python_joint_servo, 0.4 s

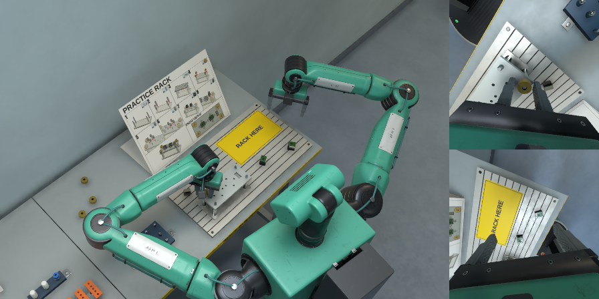R joints 117 61 -98 110 -72 100 -81, 513 -326 193, 0 1 -100, -76 -65 -1, 110. L joints 99 33 -89 122 -80 91 -142, 441 80 92, -1 0 -100, 77 64 -1, 35. Torso joints 540. Base. Camera -268 593 1616, 44 -36 -82, -59 -81 4
right.servo_j([2.046, 1.068, -1.713, 1.923, -1.264, 1.741, -1.407])
right.gripper.move(0.110)
left.servo_j([1.727, 0.573, -1.555, 2.123, -1.400, 1.586, -2.471])
left.gripper.move(0.035)
torso.move(0.540)
base.move(0.000, 0.000, 0.000)

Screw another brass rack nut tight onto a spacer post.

left.servo_j([1.742, 0.573, -1.539, 2.116, -1.376, 1.601, -2.476])
left.gripper.move(0.036)
